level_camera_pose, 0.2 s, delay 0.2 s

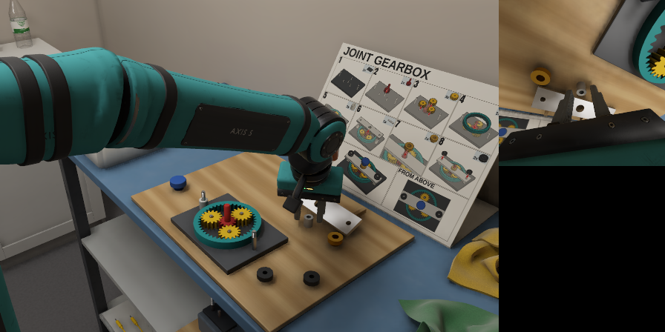R 111 551 741, 6 95 30, -98 0 21, 32. Camera 591, 0 51 86, 100 1 0
R528638435506595530402500521032

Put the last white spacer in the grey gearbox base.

R528640435
